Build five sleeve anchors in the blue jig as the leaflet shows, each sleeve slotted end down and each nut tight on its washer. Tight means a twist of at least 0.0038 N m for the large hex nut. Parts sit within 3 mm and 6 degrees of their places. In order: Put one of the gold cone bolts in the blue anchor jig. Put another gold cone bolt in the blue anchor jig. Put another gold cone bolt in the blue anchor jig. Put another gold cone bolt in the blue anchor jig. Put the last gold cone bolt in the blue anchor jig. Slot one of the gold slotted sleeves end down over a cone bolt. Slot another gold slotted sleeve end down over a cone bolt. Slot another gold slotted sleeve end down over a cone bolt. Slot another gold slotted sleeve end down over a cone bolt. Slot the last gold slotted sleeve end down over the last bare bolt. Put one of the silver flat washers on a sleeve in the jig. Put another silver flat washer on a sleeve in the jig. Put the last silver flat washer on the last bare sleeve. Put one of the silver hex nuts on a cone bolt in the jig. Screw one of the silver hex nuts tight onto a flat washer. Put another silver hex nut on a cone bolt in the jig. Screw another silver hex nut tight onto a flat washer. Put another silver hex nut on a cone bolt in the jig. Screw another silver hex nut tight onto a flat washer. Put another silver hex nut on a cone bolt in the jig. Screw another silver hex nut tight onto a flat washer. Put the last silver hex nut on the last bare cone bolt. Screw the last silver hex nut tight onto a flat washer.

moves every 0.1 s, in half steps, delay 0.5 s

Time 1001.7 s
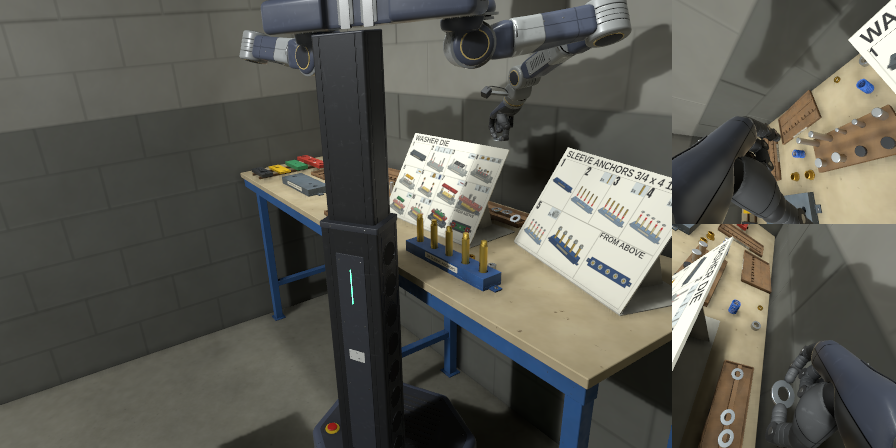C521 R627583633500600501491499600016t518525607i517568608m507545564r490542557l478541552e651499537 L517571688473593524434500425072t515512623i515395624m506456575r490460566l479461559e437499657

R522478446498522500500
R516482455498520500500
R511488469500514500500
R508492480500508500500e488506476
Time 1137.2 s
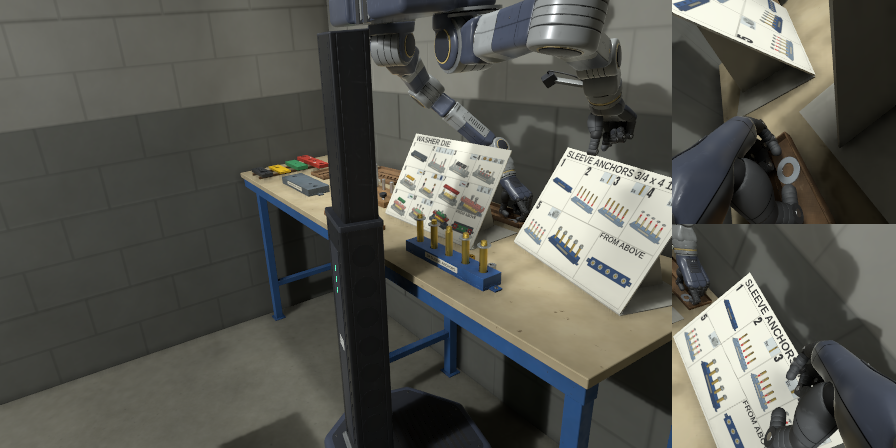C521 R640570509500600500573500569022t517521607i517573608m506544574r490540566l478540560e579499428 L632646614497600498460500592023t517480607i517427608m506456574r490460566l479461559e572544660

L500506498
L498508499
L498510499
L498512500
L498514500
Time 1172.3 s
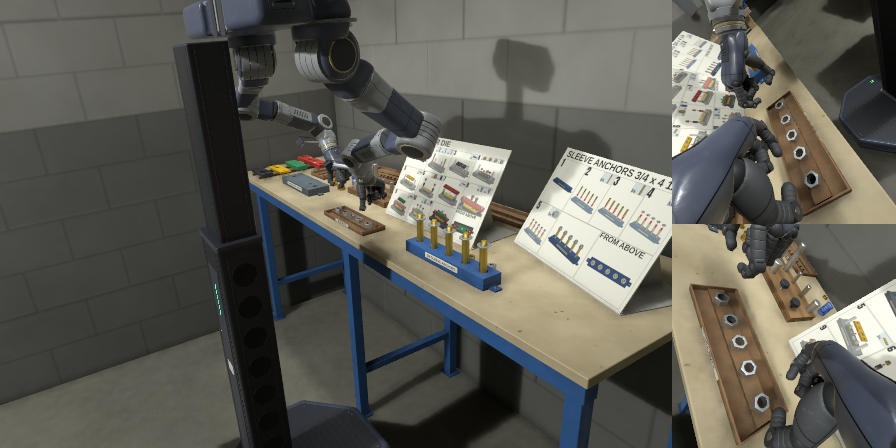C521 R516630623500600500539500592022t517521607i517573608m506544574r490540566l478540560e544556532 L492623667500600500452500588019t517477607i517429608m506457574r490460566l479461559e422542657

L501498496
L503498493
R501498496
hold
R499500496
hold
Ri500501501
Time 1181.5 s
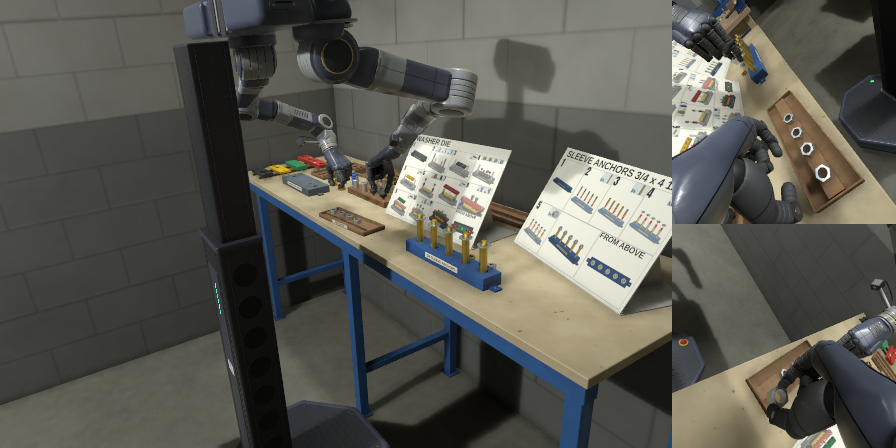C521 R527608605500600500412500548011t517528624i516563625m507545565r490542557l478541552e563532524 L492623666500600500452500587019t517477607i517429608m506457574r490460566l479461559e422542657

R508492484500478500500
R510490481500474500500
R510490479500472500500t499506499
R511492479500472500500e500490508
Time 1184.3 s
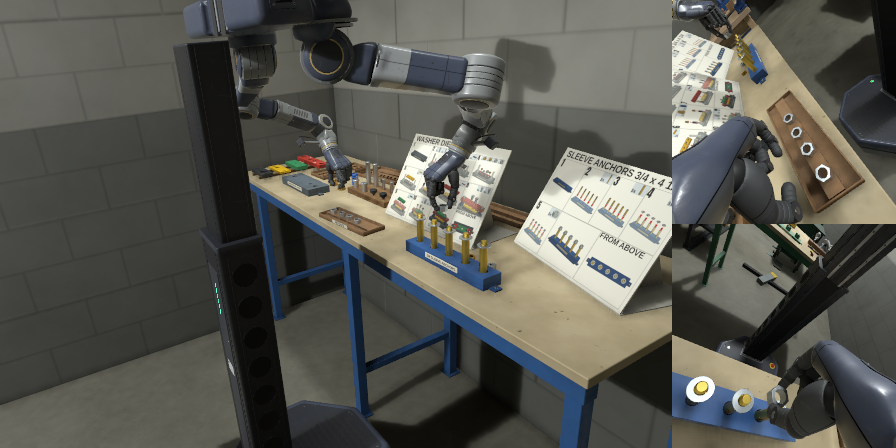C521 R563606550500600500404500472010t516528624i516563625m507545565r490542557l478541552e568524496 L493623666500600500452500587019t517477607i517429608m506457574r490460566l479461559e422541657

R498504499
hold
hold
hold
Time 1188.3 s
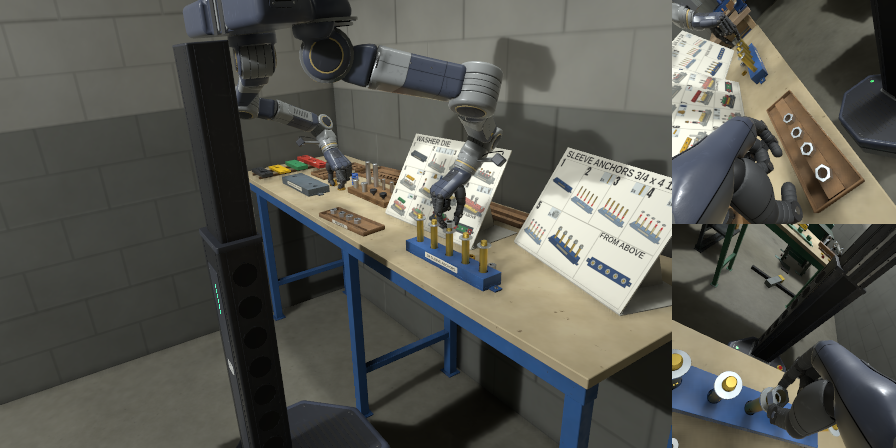C521 R565616546500600500405500470011t516528624i516563625m507545565r490542557l478541552e567528496 L492623666500600500452500587019t517477607i517429608m506457574r490460566l479461559e422541657

R500502498500580500500e471512427
R500502498502582500500
R500500498502582500500e461506429
R497500497502580500500
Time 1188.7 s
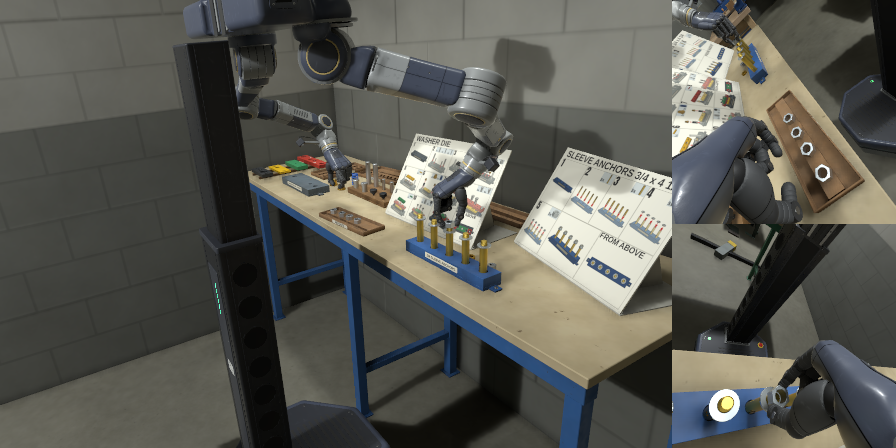C521 R566616546501600500401501513010t516528624i516563625m507545565r490542557l478541552e565530486 L492623666500600500452500587019t517477607i517429608m506457574r490460566l479461559e422541657

R499502496500578500500e466494444
R500500498500576500500t502506498
R500500498502568500500e486474468
R500500498502558500500
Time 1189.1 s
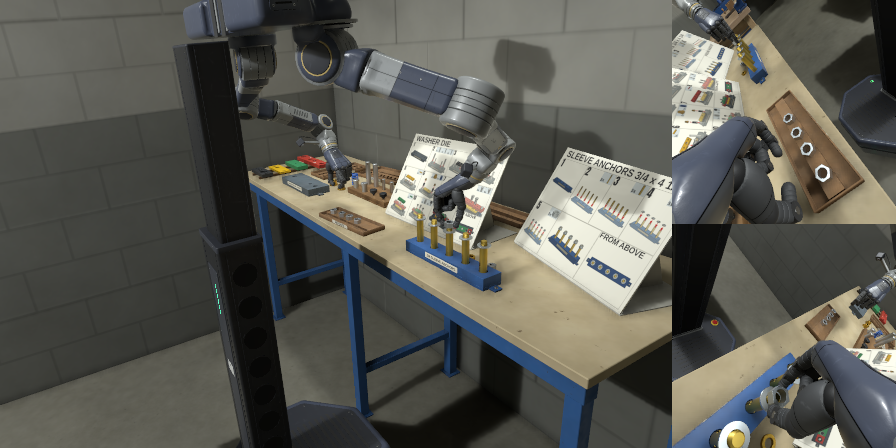C521 R566616546501600500427501568010t516528624i516563625m507545565r490542557l478541552e558533470 L492623666500600500451500587019t517477607i517429608m506457574r490460566l479461559e422541657

R498500499500546500500
R498500499500536500500e508476500
R498500499502530500500e494500493
R497500497502528500500
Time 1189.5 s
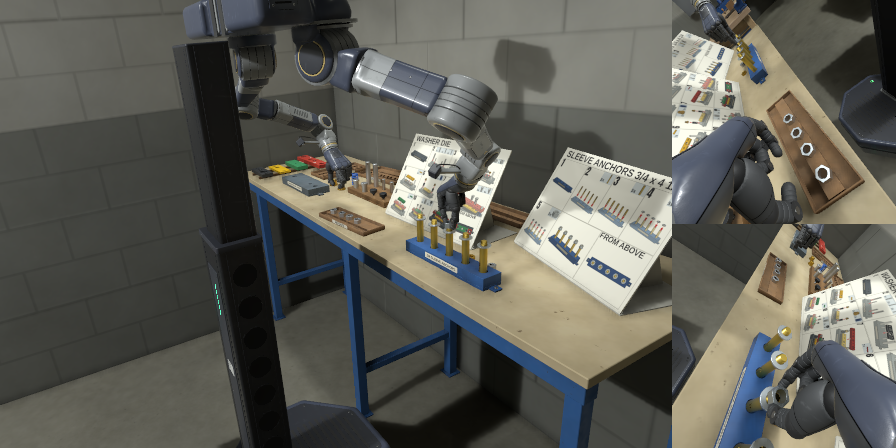C521 R566616546501600499477501597010t517528624i516563625m507545565r490542557l478541552e551531458 L492623666500600500452500587019t517477607i517429608m506457574r490460566l479461559e422541657

R495500497500530500500
R496500499500534500500t499506499 L498498499
R500500498500542500500
R501502498500550500500
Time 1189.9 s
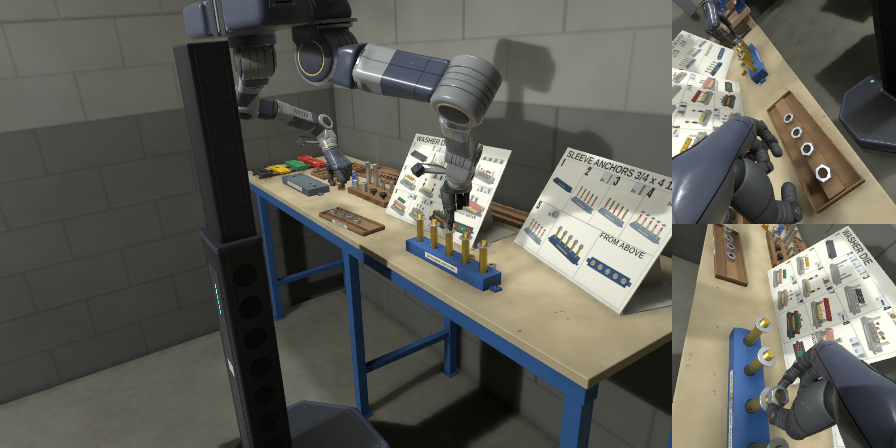C521 R566616546501600500510500600010t517528624i516563625m507545565r490542557l478541552e552524456 L493623666500600500452500587019t517477607i517429608m506457574r490460566l479461559e422541657

R500502498498562500500e397610510
R500500498498570500500e400604530
R501500498500570498500
R500500498500566498500e436570550
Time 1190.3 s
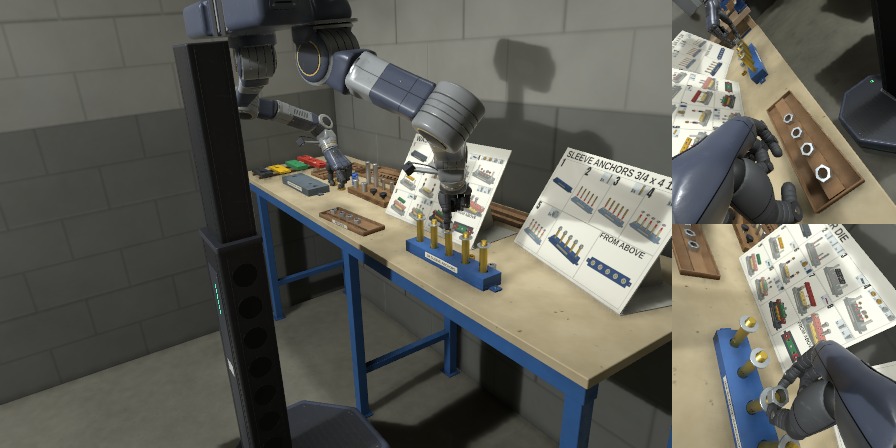C521 R565616546500600500538500592010t516528624i516563625m507545565r490542557l478541552e539538450 L492623666500600500452500587019t517477607i517429608m506457574r490460566l479461559e422541657

R498500499498558500500e477540542
R500500498498546500500e492526535
R500500498500526498500
hold
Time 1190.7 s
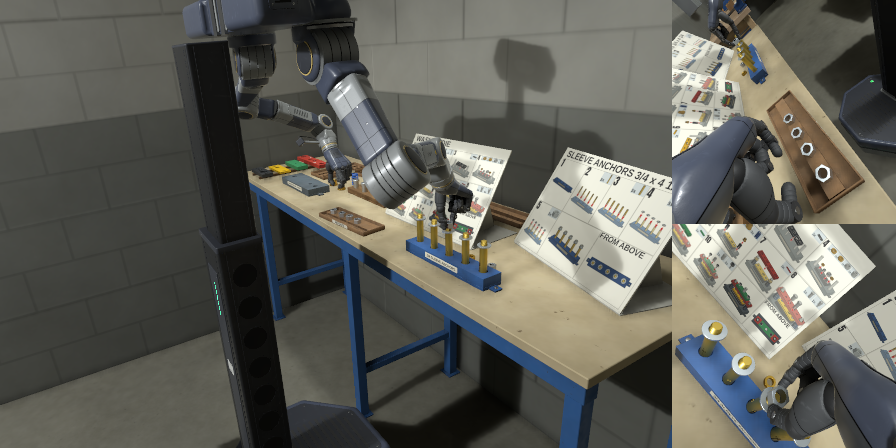C521 R566616546500600500574500567010t516528624i516563625m507545565r490542557l478541552e522556452 L492623666500600500452500587019t517477607i517429608m506457574r490460566l479461559e422541657

hold
hold
hold
R498502499
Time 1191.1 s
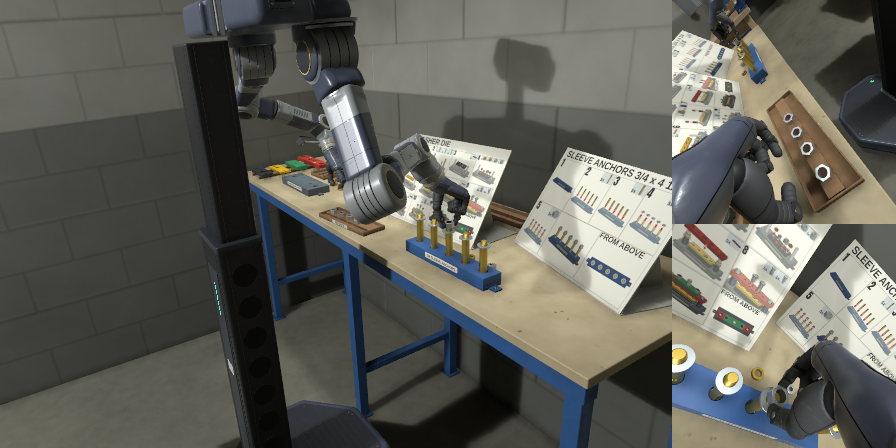C521 R566616546500600500594500533010t516528624i516563625m507545565r490542557l478541552e513567462 L493623666500600500452500587019t517477607i517429608m506457574r490460566l479461559e422541657

hold
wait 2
Rt500503499i500497499
Rt500501500i500499500
Rt500498500i500502500
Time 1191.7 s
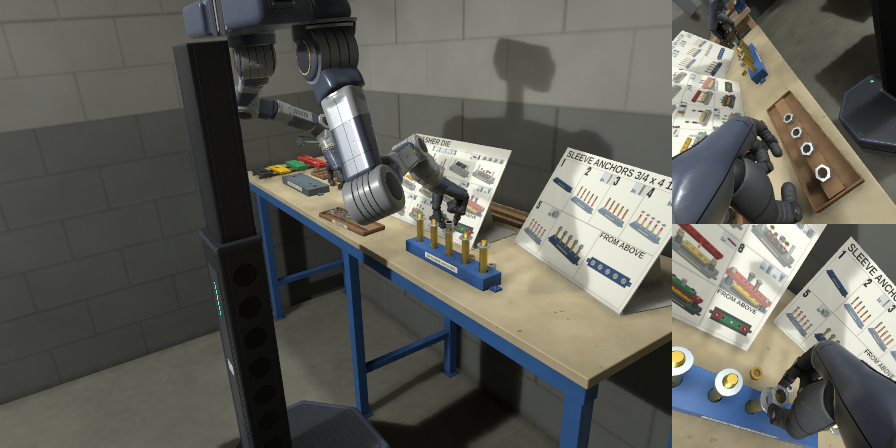C521 R566616546501600500595499532010t516528624i516563625m507545565r490542557l478541552e512567463 L492623666500600500452500587019t517477607i517429608m506457574r490460566l479461559e422541657

Rt500497500i500503500
R498500499t500496500i500504500
Rt500492500i500508500m500500502r500500502l500500502
Rt500488500i500513500l501498503
Ri500512500m500500506r500498506l500499503
Rm500500506l501498503
Rm500500505r500500504l501498503
Rt500499500m500499504r500500502l501499503
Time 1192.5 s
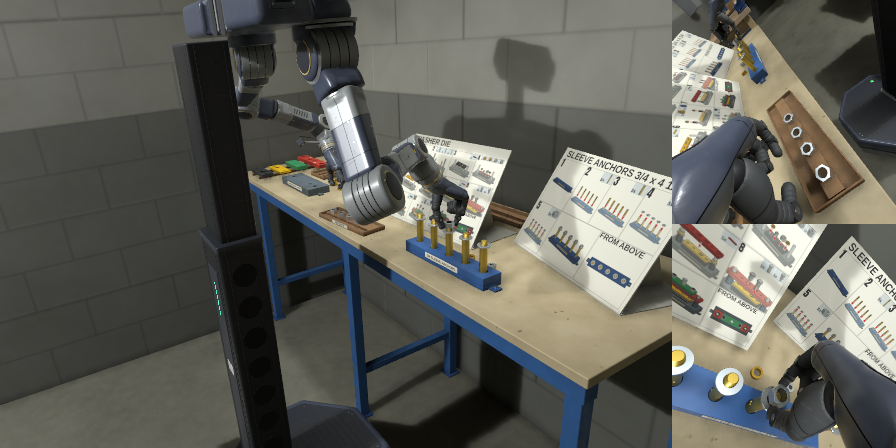C521 R566617546501600500595499532015t516525624i515566625m507545565r490542557l478541552e512567462 L492623666500600500452500587019t517477607i517429608m506457574r490460566l479461559e422541657

Rt499500500r500500502
hold
Rr500500502l500500501
Rl500500501
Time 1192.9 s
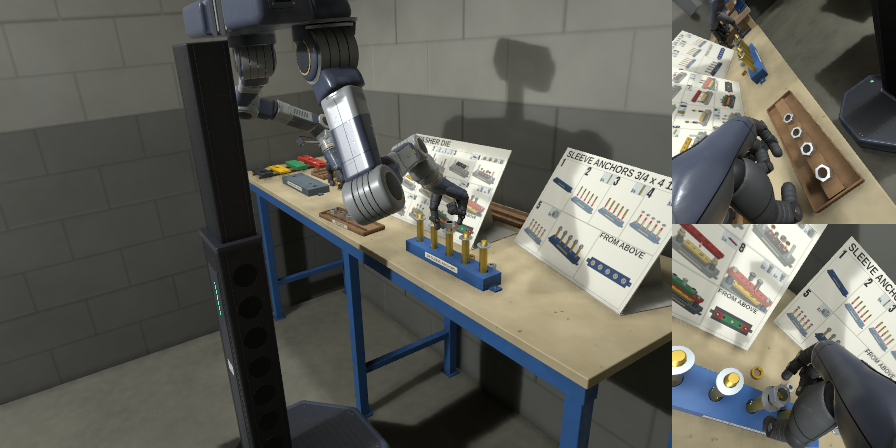C521 R566617546501600500595499532033t516514624i515580625m507544571r490540563l479539556e512567462 L492623666500600500452500587019t517477607i517429608m506457574r490460566l479461559e422541657

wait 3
R498500500 B500499500
R497500503 B499497500
R497500505 B499496500
R497498507 B499495500
R496498509 B498494500
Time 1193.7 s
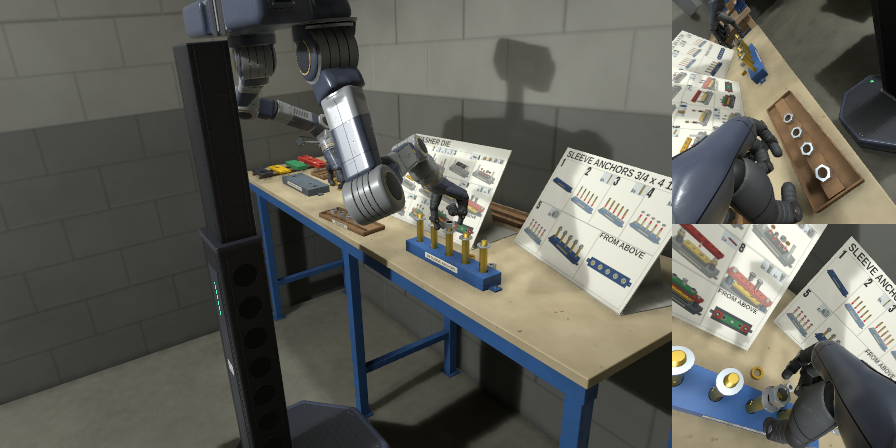C521 R566617546501600500595499532033t515513624i515580625m507543574r490541566l479539559e512567462 L492623666500600500452500587019t517477607i517429608m506457574r490460566l479461559e422541657

R494500512 B498493500
R493500514 B498492500
R493500516 B498491500
R494500518 B497490500
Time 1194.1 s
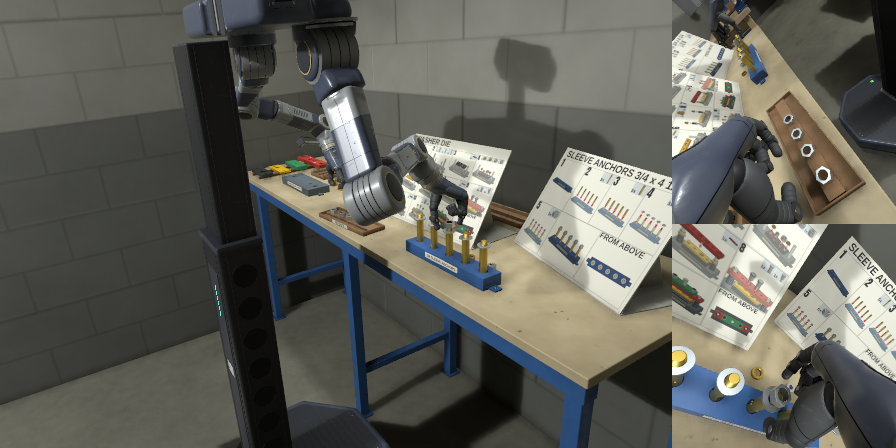C521 R566617546501600500595499532033t515513624i515580625m507543574r490541566l479539559e513568462 L493623665500600500452500587019t517477607i517429608m506457574r490460566l479461559e423541656

R494500518 B497489500
R492500520 B497488500
R493498522 B497488500
R493498522 B497488500
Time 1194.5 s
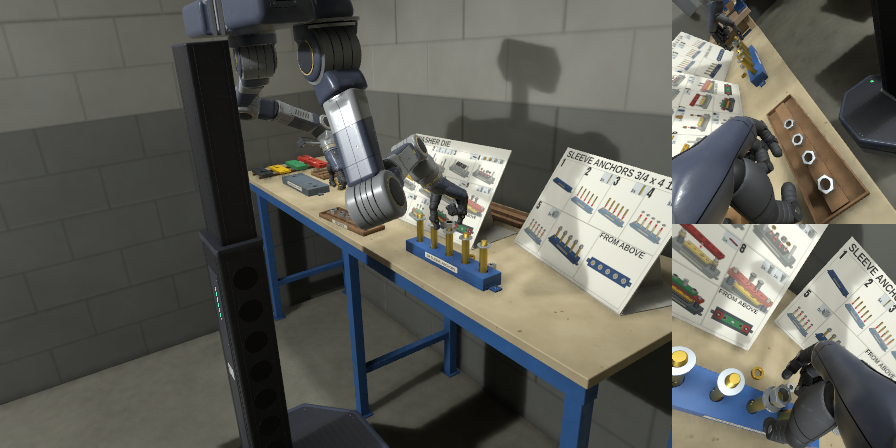C521 R565617546501600500595499532033t515513624i515580625m507543574r490541566l479539559e513570462 L494623662500600500452500587019t517477607i517429608m506457574r490460566l479461559e424541653

R491500523 B497487499
R491500525 B497487499
R493498522 B497487500
R491498523 B497487500
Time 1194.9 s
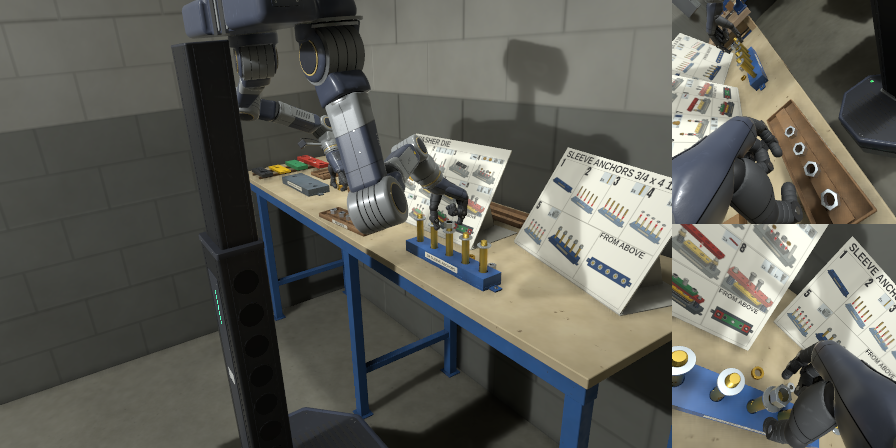C521 R566617546501600500595499532033t515513624i515580625m507543574r490541566l479539559e514573462 L495623657500600500452500587019t517477607i517429608m506457574r490460566l479461559e425541648

R491500523 B497487500
R493500522 B497487500
R493498522 B497487500
R492500520 B497488500
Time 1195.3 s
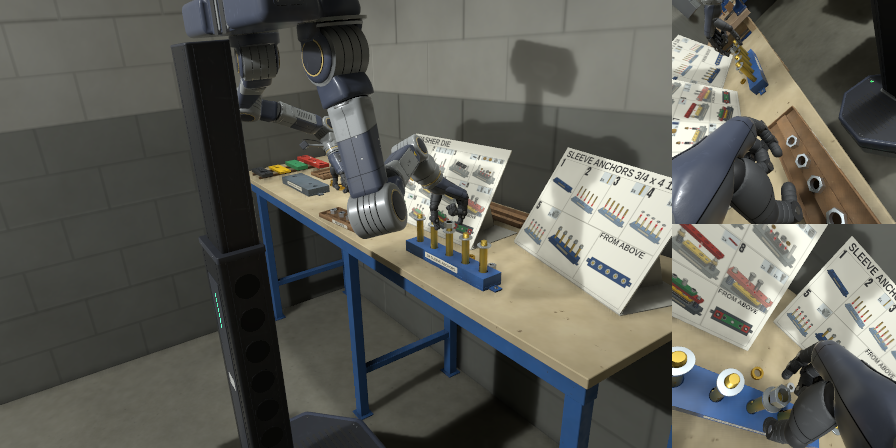C521 R566617546501600500595499532033t515513624i515580625m507543574r490541566l479539559e514575463 L497623651500600500452500588019t517477607i517429608m506457574r490460566l479461559e426541643

R492500520 B497489500
R492498520 B497490500
R494498518 B497490500
R493500514 B498491500
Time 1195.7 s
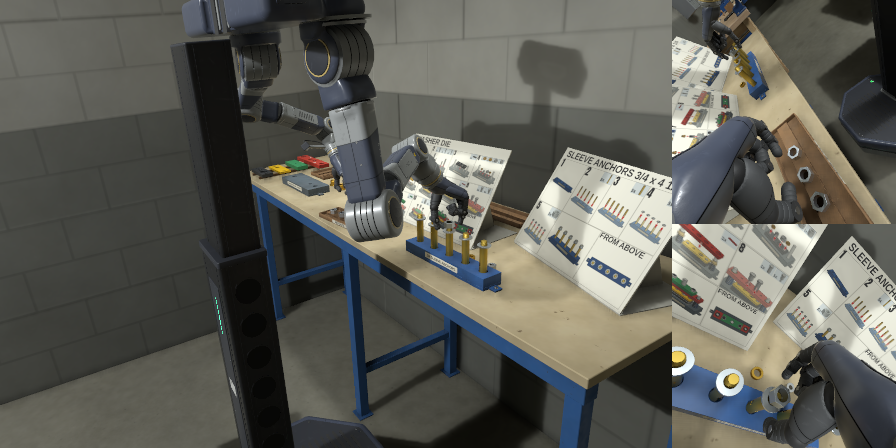C521 R566617546501600500595500532033t515513624i515580625m507543574r490541566l479539559e512578464 L498623645500600500452500588019t517477607i517429608m506457574r490460566l479461559e428541637

R492500510500500500500 B498492500
R496500509 B498494500
R498500509 B499495500
R497498507 B499496500
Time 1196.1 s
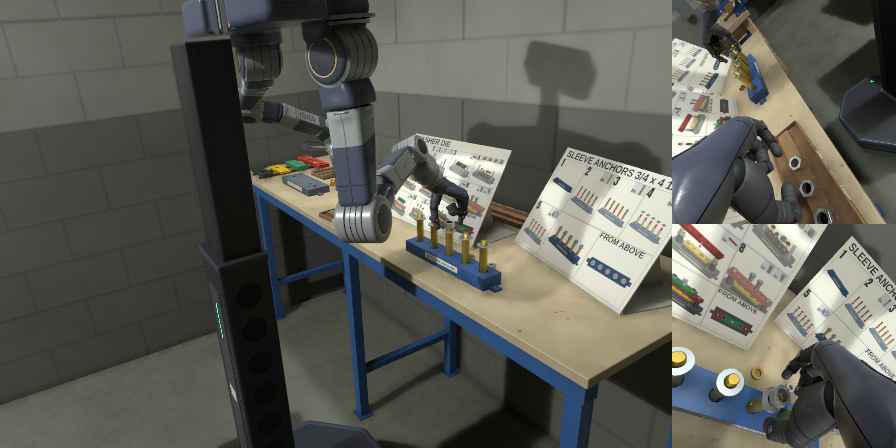C521 R566617546501600500595500532033t515513624i515580625m507543574r490541566l479539559e507580467 L499623640500600500452500588019t517477607i517429608m506457574r490460566l479461559e429541632

R499498502 B499497500
R498500500
hold
hold
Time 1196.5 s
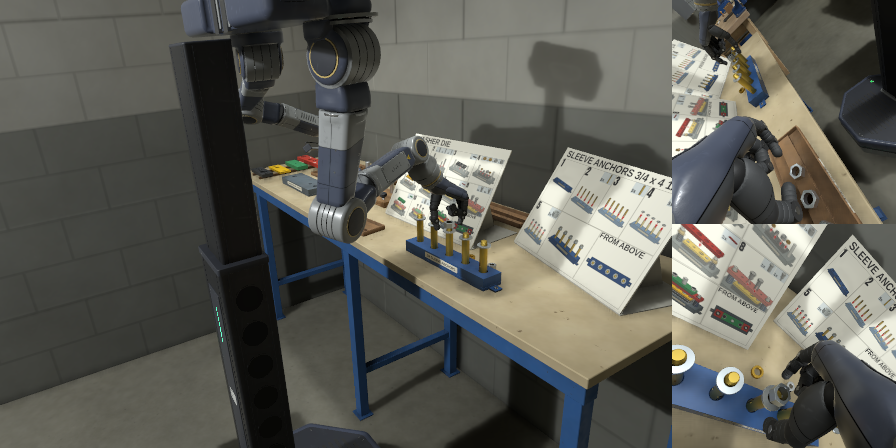C521 R565617546500600500595500532033t515513624i515580625m507543574r490541566l479539559e495581474 L500623637500600500452500588019t517477607i517429608m506457574r490460566l479461559e430541628

R500498498500470500500t500502500i500498500
R501498498500440500500e593504413
R503498493500424500500e602494408
R502502491500414502500t500502500i500498500
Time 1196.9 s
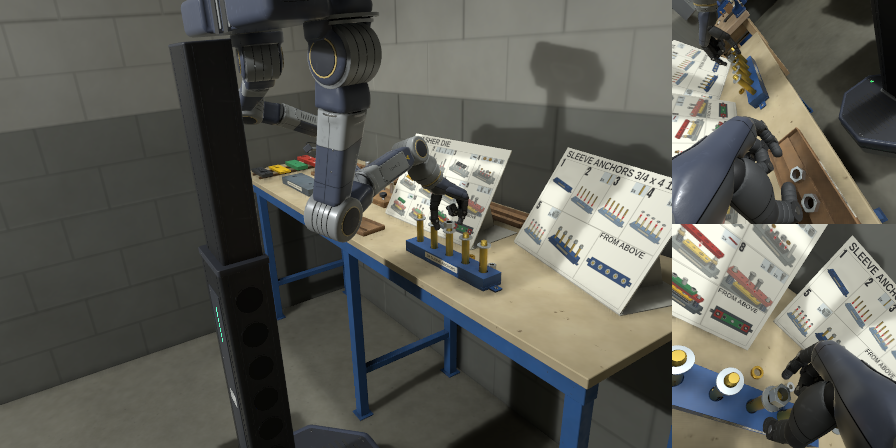C521 R566617546500600500595500532033t515513624i515580625m507543574r490541566l479539559e493580476 L501623636500600500452500588019t517477607i517429608m506457574r490460566l479461559e431541627

R499500496500410502500t500506500i500494500m500500498r500500498l500501499
R498496499500410502500t500500501i499500500m499500500r500499500l500501500
R500496498502410501500t500504500i500496500r500500499
R500498498502410501500t500501500i499500500m500500501r500500501l500500501
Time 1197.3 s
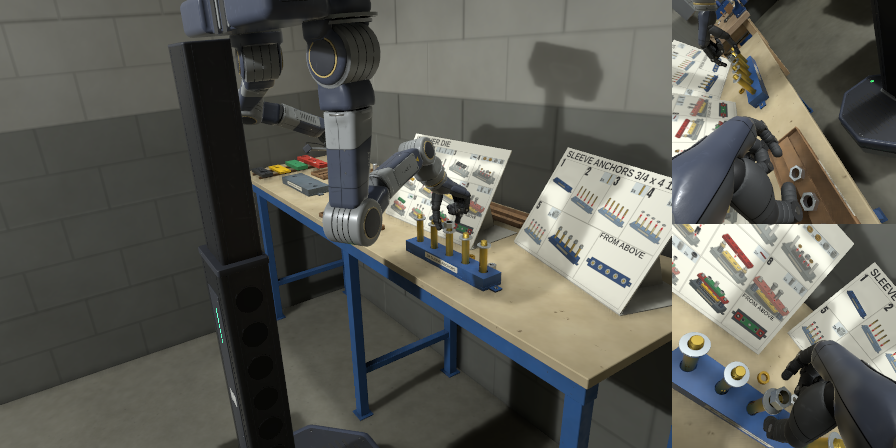C521 R566617546501600499581500558031t515515624i515579625m507543574r490541566l479539559e502581467 L500623636500600500452500588019t517477607i517429608m506457574r490460566l479461559e430541627

R500498498500410502500t500501500i500499500
R500496498500408502500
R500496498502404501500
R500496500502402501500
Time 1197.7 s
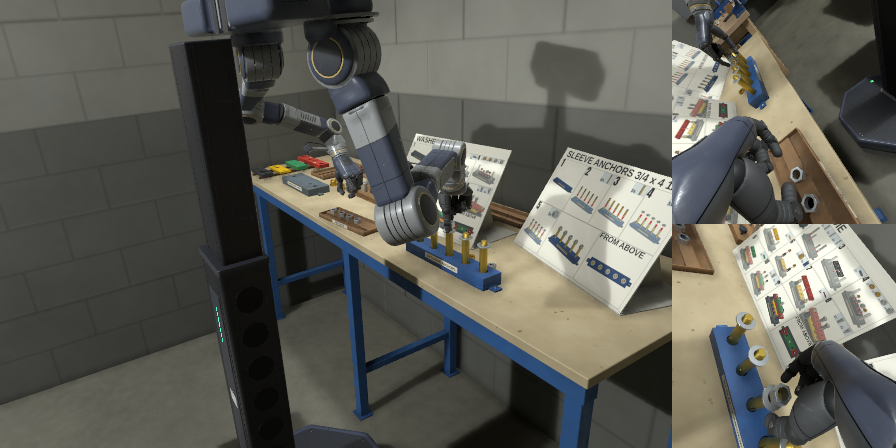C521 R566617545501600498527501596027t515517625i515576625m506543574r490540566l479540559e526575451 L501623636500600500452500588019t517477607i517429608m506457574r490460566l479461559e431541627

R498496500500400502500
R498498499500398500500
R498498499502398500500e542452601
R498498499500400500500t500503500i500498500
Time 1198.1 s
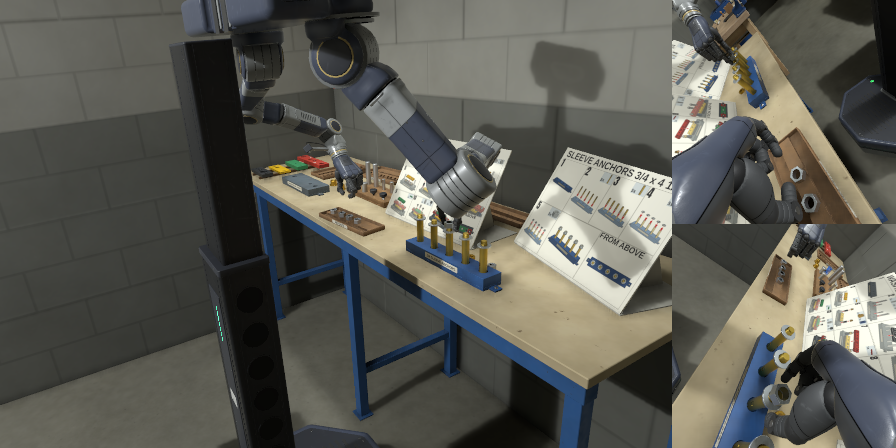C521 R566617545501600499458502591025t515518625i515575625m506543574r490540566l478539560e549562451 L501623636500600500452500588019t517477607i517429608m506457574r490460566l479461559e430541627

R500498498500408500500i500497500
R499498496500420500500t500502500i500498500
R499498496500448500500t500503500i500497500
R499500496t501508499i501493499m500500498r500500498l500500499
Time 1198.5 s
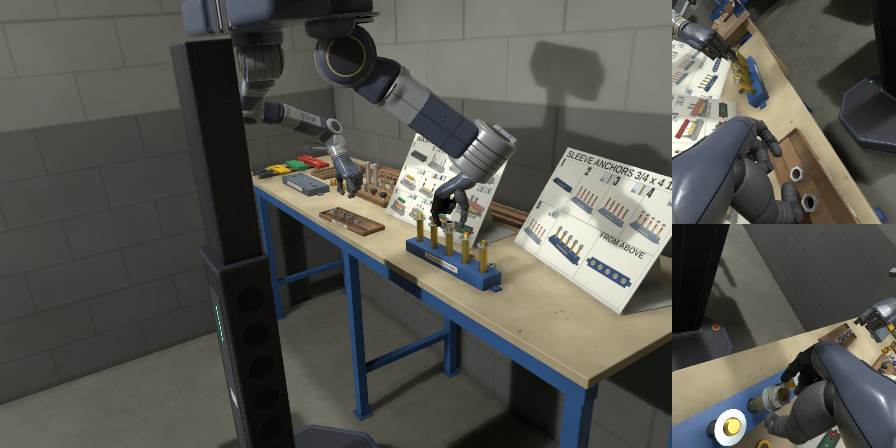C521 R566617546501600500407501536026t515518625i515575625m506543574r490540566l478539560e563552468 L501623636500600500452500588019t517477607i517429608m506457574r490460566l479461559e430541627

Rt500502500i500499500m500501500r500500499l501500500
Rm500500501r500500501
Rt499497500r500500501
hold
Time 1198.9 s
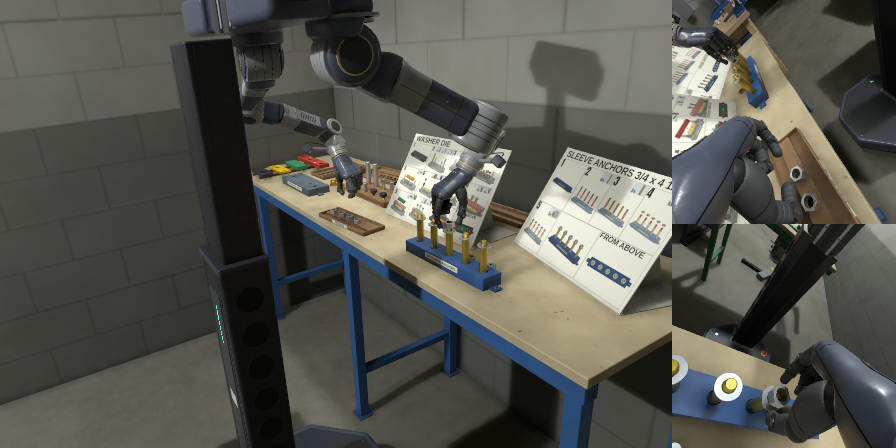C521 R566616546500600500404500471022t515521625i515573625m506543574r490540566l478539560e566544488 L500623636500600500452500588019t517477607i517429608m506457574r490460566l479461559e430541627

R498498499
R496496499
R495496497t500505500i500495500
Re503492505
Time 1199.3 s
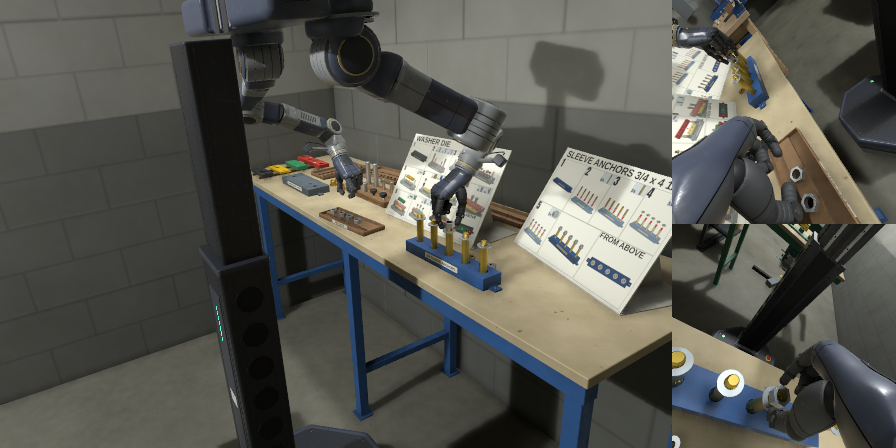C521 R566616546500600500405500468018t515524625i515571625m506543574r490540566l479539560e566544490 L500623636500600500452500588019t517477607i517429608m506457574r490460566l479461559e430541627

Rt500505500i500495500
R500498498t500504500i500495500
Rt500504500i500495500
Rt500502500i500495500
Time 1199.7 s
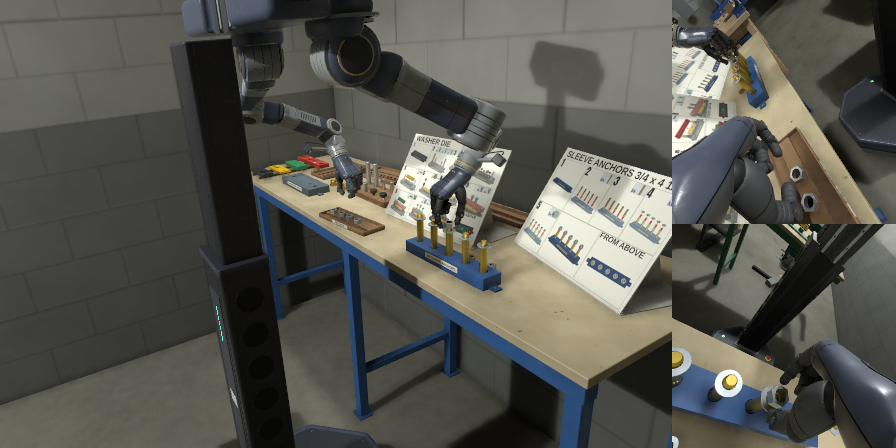C521 R566616546500600500405500468019t515523624i515571625m506543575r490540566l479539560e566544490 L500623636500600500452500588019t517477607i517429608m506457574r490460566l479461559e430541627

R499498496500510500500t500503499i500497499m500500499
R499500496500538500500t501508498i501493498m500500498r500500498l500500498
R500500498500562500500t501512496i502489496m500500497r500500497
R499500496500578500500m500500497r500500497l500500497e495528427
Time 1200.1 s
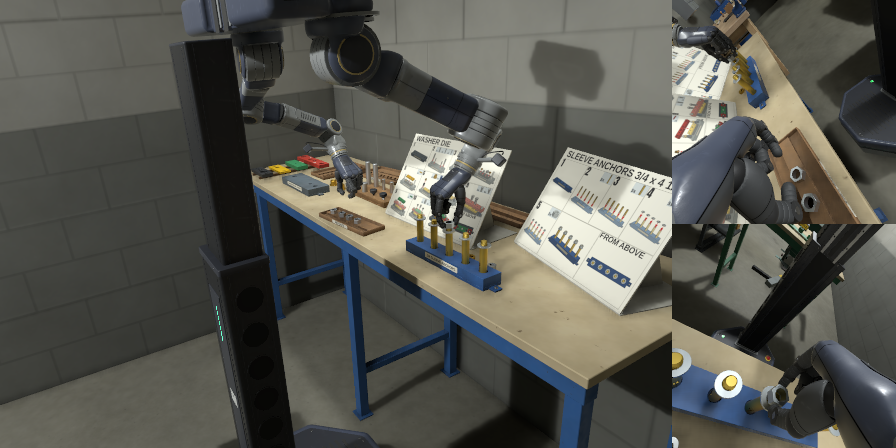C521 R566616546500600500405500468011t515528625i515565626m506543574r490540566l479539560e567543490 L501623636500600500452500588019t517477607i517429608m506457574r490460566l479461559e430541627

R499500496502586500500t501512497i502489497m500500497r500500497
R500498498502590500500i501489497m500500497r500500497l501500498
R500498498500590500500m500500497r500500497l501501498e466538416
R500500498500588500500
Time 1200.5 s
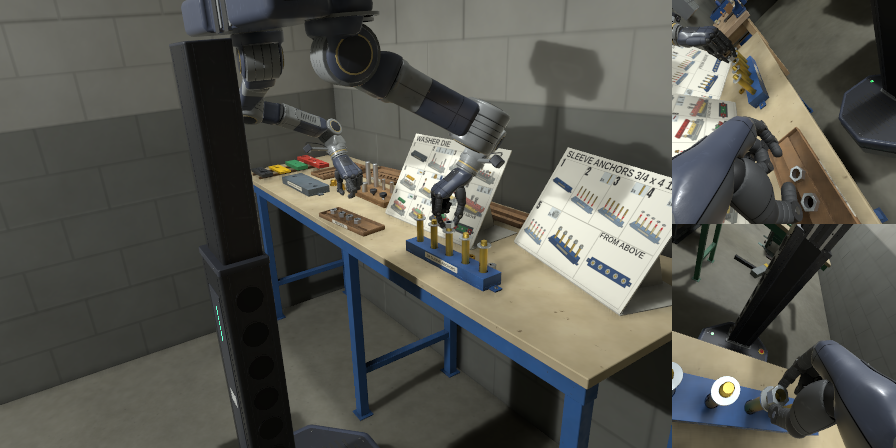C521 R566616546501600500401501487009t515529624i515564625m506543573r490540565l479539559e567544486 L500623636500600500452500588019t517477607i517429608m506457574r490460566l479461559e430541627

R500500498500588500500m500500497r500500497l500500498e450536427
R499500496502590500500
R499500496502588500500m500500497r500501497l500500498
R500500498500584500500
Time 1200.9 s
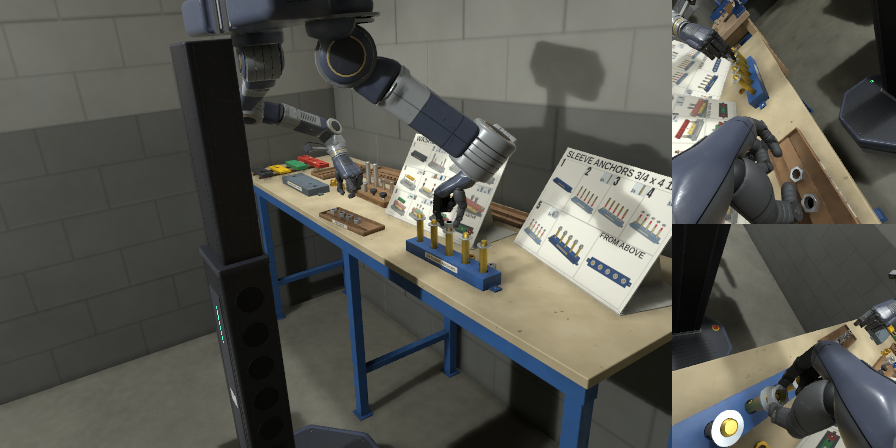C521 R566616546501600499419501558009t515529624i515563625m507543569r490540561l479540555e561554464 L500623636500600500452500588019t517477607i517429608m506457574r490460566l479461559e430541627

R500500498500584500500m500501497l500501498
R498500499500584500500
R498500499500584500500r499501499l500501499
R499502496498584499500
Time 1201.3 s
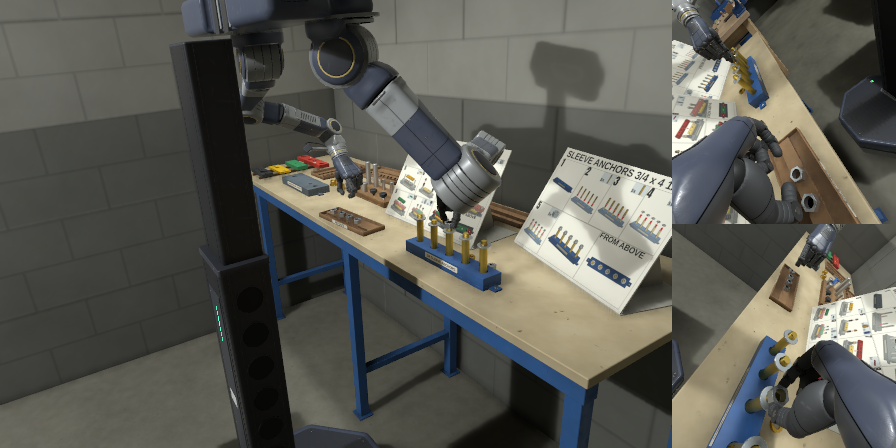C521 R566616546501600500474500597009t515530624i515563625m507544566r490540558l479540553e547563450 L500623636500600500452500588019t517477607i517429608m506457574r490460566l479461559e430541627

R499500496498582499500
R499500496500578500500r500502499
R499502496500572500500e430516560
R496502493498560500500e483506533
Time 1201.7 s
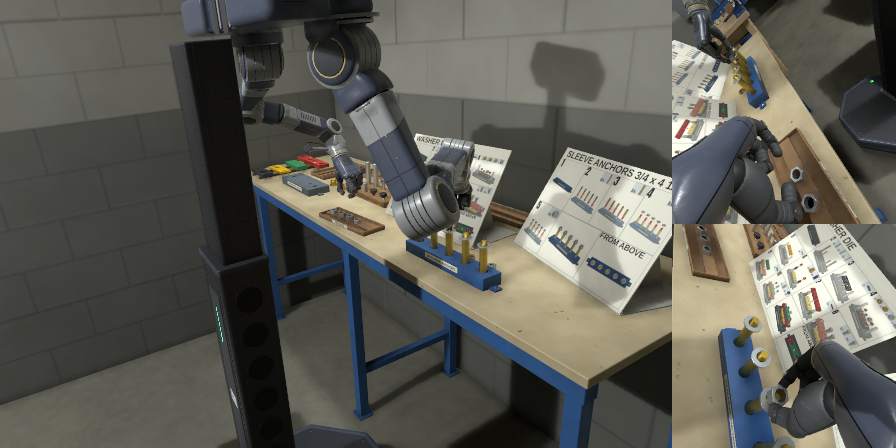C521 R566616546500600500530500596009t515530624i515563625m507544563r490541557l479541551e534571448 L501623636500600500452500588019t517477607i517429608m506457574r490460566l479461559e430541627

R496504491496548501500e534498506
R499502494498534499500t500506499i501494499
R499500496500516498500t499500500i500500501
Rt500498500i500502500
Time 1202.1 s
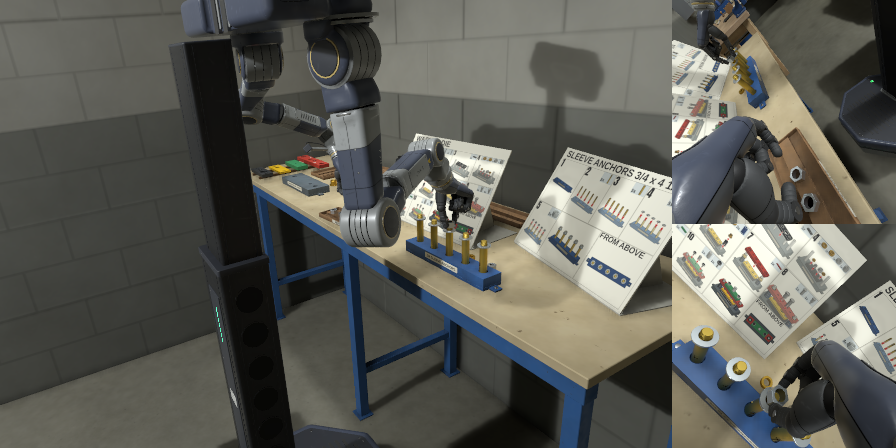C521 R567616546500600501583499556009t515530624i515563625m507545563r490543556l478541551e507581463 L500623636500600500452500588019t517477607i517429608m506457574r490460566l479461559e430541627

Rt500497500i500502500
Rt501496500i500503499
Rt501493500i500508500m500500502r500498502l500499502
Rt500492500i500509500m500499506r500499503l501497503
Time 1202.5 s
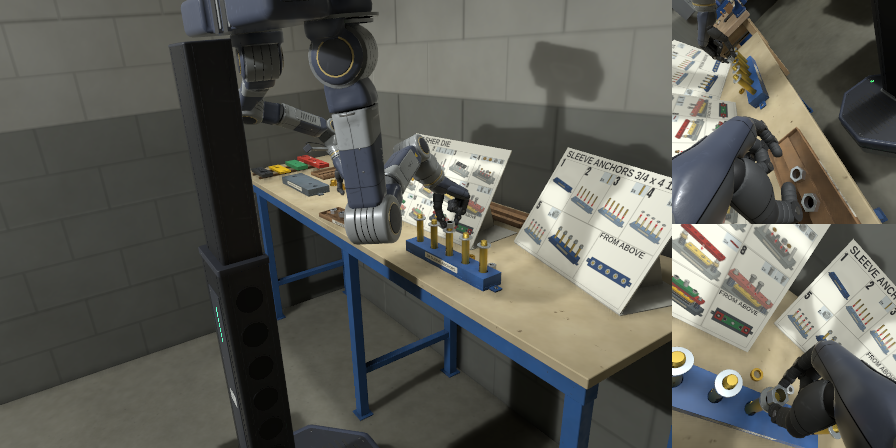C521 R567616546501600500594499533010t515529624i515564626m507545563r490543556l478541551e512580464 L501623636500600500452500588019t517477607i517429608m506457574r490460566l479461559e431541627

Rm500500507r500498506l500498505
Rm500500506r500499504
Rm500500505r500497504l500500502
Rm499499504r500498503l501500502
